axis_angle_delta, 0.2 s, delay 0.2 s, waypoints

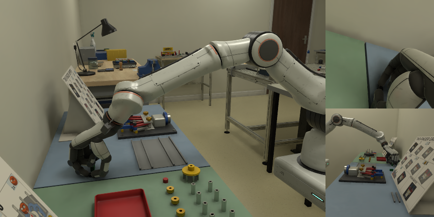R 848 -133 818, 1 2 -100, 82 -57 0, 0, tips 25 50 154, 26 81 156, 9 62 105, -14 57 93, -30 56 84. Base. Camera 853 691 1264, -28 -92 -28, -96 29 -2

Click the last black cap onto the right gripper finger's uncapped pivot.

position: -0.1 -0.1 0.8; thumb: 0.1 0.7 -0.3; index: 0.1 -0.8 -0.2; middle: 0.0 -0.1 -0.9; ring: 0.0 0.0 -0.7; little: 0.1 0.1 -0.7
base: 0.0 0.0 0.0
